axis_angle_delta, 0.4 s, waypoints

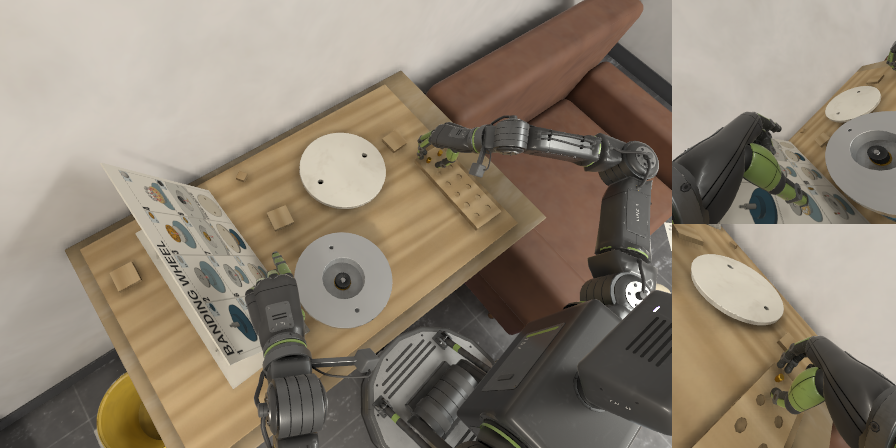R 529 -272 47, 11 2 -99, 97 21 11, 31, tips 15 25 124, 24 71 125, 6 71 125, -10 40 65, -21 39 59. L 484 260 237, 37 -21 -90, -79 44 -43, 71, tips 15 12 123, 15 -104 124, 6 -43 74, -10 -40 67, -21 -39 60. Base. Camera 334 353 904, 24 -33 -91, -69 -72 8

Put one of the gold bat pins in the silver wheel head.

right position: 0.0 0.0 0.0; gripper: 1.7; thumb: 0.0 0.6 0.0; index: 0.0 -0.9 0.0; middle: 0.0 -0.9 0.0; ring: 0.0 0.0 0.0; little: 0.0 0.0 0.0
left position: 0.0 0.0 0.0; gripper: 7.1; thumb: 0.1 0.0 0.0; index: 0.0 -0.2 0.0; middle: 0.0 0.0 0.0; ring: 0.0 0.0 0.0; little: 0.0 0.0 0.0
base: 0.0 0.0 0.0
